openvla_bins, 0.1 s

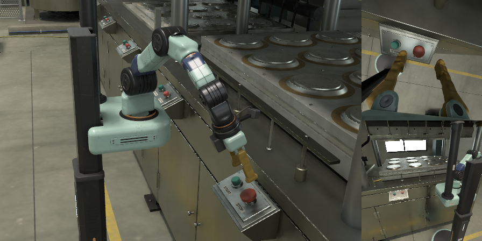R 156 118 1103, 37 79 49, 30 39 -87, 66. Camera 1537, 3 -92 -40

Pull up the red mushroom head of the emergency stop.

128 134 131 128 128 128 169
